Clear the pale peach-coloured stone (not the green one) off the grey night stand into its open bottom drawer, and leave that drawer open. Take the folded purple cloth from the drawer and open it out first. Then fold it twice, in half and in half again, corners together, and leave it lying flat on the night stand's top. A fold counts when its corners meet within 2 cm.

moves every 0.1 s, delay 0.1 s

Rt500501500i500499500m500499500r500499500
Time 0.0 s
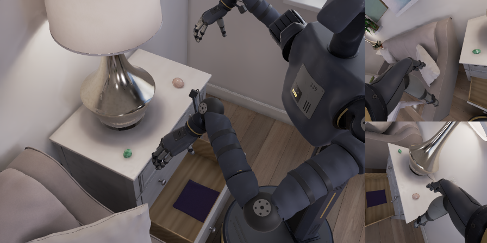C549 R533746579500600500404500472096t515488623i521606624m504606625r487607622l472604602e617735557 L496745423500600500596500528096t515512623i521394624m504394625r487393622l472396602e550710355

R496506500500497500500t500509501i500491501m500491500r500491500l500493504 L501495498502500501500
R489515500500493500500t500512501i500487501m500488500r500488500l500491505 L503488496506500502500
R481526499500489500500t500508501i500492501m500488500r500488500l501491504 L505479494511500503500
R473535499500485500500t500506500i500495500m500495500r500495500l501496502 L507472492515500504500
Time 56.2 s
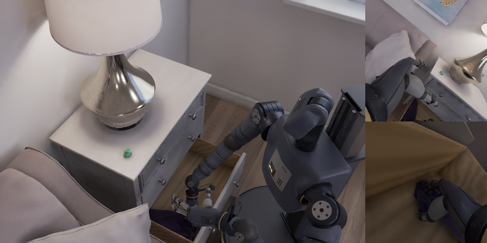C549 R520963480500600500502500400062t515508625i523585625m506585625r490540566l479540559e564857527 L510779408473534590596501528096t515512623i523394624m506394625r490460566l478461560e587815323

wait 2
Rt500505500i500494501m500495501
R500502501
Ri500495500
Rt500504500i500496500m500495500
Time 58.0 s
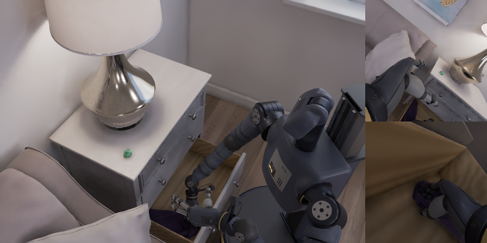C549 R520963480500600500501500400028t515523625i524566626m507564626r490540566l479540559e564857527 L510779408473534590596501528096t515512623i523394624m506394625r490460566l478461560e587815323

R501503502t500507499i500492499m500494499
R501503501t500506500i500494500m500495500
Ri500495500m500496500
Rt500506500i500495500m500495500
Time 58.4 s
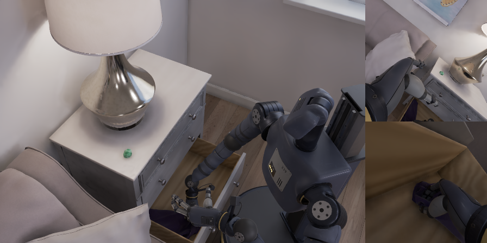C549 R520963480500600500501500400014t515529625i524557625m507557625r490540566l479540559e564857527 L510779408473534590596501528096t515512623i523394624m506394625r490460566l478461560e587815323

Rt500508499i500494500m500495500
R501502500t500508499i500494500m500495500
Rt500509499i500494499m500494500
Rt500507500m500494500
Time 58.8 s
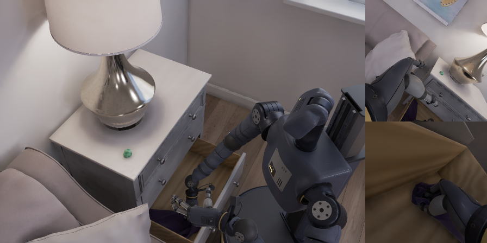C549 R520963480500600500501500400004t515533625i524551626m507552626r490540566l479540559e564857527 L510780408473534590596501528096t515512623i523394624m506394625r490460566l478461560e587815323

Rt500507500
Rt501516495i497492497m499493496r500500499
Rt503530488i495487494m497486492r500500497l500500497
Rt504540480i493482491m496481488
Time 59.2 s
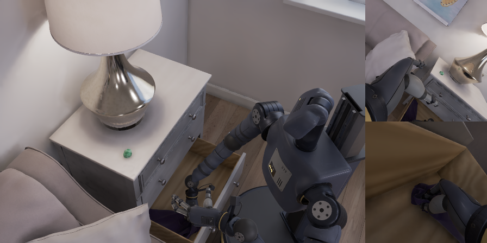C549 R519963480500600500501500400000t515534626i525549625m507549627r490540566l479540559e564857527 L510779408473534590596501528096t515512623i523394624m506394625r490460566l478461560e587815323

Rm496481489r500500497
Ri493484492r500500497l500500498
Rl501501498
Rr500500497l501501498
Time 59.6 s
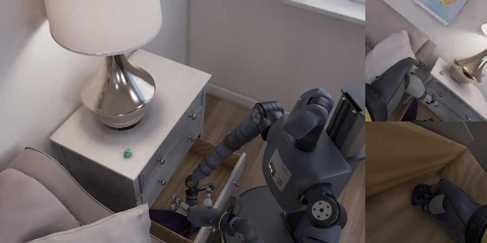C549 R520963480500600500502500400000t515535626i524548625m507550626r491540562l479540556e564857527 L510779408473534590596501528096t515512623i523394624m506394625r490460566l478461560e587815323

Rt505538481i494482491r500500497l500501498
Rl500500498
Rr499501498l500500498
R501497502l500501498
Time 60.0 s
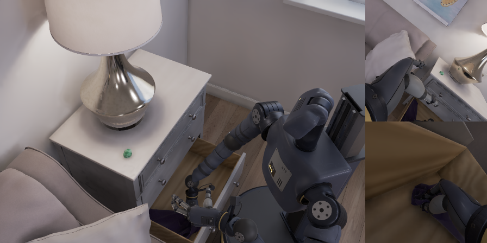C549 R520963480500600500502500400000t515535625i524548625m507550626r491540558l479541553e564857527 L510779408473534590596501528096t515512623i523394624m506394625r490460566l478461560e587815323

R501488503i493483492
R500478504r500501499
R500471505m497481488
R500466507500501500500t505539481i493485492r500501499
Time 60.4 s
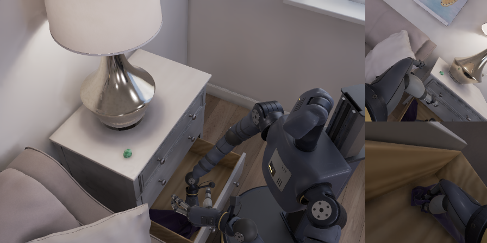C549 R520956481500600500502500400000t515535626i525546624m507549627r490541557l478542551e566855533 L510780408473534590596501528096t515512623i523394624m506394625r490460566l478461560e587815323

R500462509500503500500r500502499
R500459510499504499500
R500456511499505499500
R500456512500506500500
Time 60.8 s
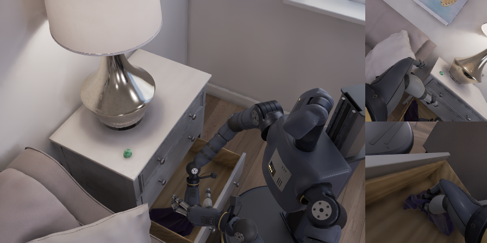C549 R520938485500600500497500400000t514535625i524547625m506550627r490543556l478542551e569848548 L510780408473534590596501528096t515512623i523394624m506394625r490460566l478461560e587815323

R501458512500506500500
R501465510500504499500
R500475507500503499500
R500486504
